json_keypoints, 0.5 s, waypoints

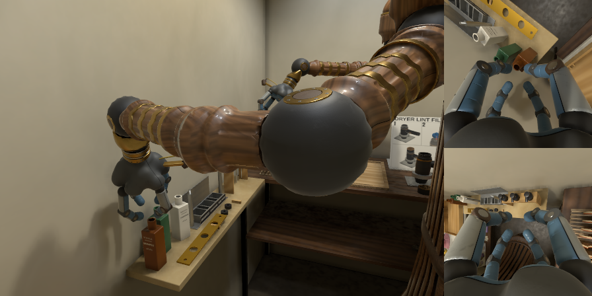R 589 -372 300, 46 42 -79, -58 -53 -62, 42, tips 0 -31 178, 31 0 179, 0 31 179, -31 0 179. L 683 381 201, 21 -37 -91, -94 17 -29, 43, tips 0 31 179, 31 0 179, 0 -31 178, -31 0 178. Base. Camera 201 961 552, 40 -88 -27, -91 -41 -4
{"right": {"points": [534.4, -422.4, 395.0, 607.1, -355.9, 319.7, 570.8, -389.1, 281.2], "thumb": [0.0, -31.2, 178.5], "index": [31.0, -0.1, 178.8], "middle": [0.0, 30.9, 178.6], "ring": [-30.8, -0.1, 178.8]}, "left": {"points": [657.6, 424.5, 309.6, 653.6, 386.0, 191.7, 712.8, 375.2, 210.0], "thumb": [0.0, 31.4, 178.7], "index": [31.3, 0.0, 179.0], "middle": [0.0, -31.1, 178.4], "ring": [-31.2, 0.0, 178.3]}, "base": [0.0, 0.0, 0.000]}

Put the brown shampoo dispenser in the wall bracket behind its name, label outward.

{"right": {"points": [534.3, -422.3, 394.8, 607.2, -355.8, 319.7, 570.7, -389.1, 281.0], "thumb": [0.0, -30.6, 178.4], "index": [31.2, -0.1, 179.0], "middle": [0.0, 31.5, 178.8], "ring": [-31.2, -0.1, 178.9]}, "left": {"points": [672.2, 406.6, 264.7, 668.5, 369.4, 146.4, 727.6, 357.0, 165.3], "thumb": [0.0, 31.6, 178.7], "index": [31.6, 0.0, 178.5], "middle": [0.0, -31.4, 178.5], "ring": [-31.6, 0.0, 178.5]}, "base": [0.1, 0.0, 0.000]}
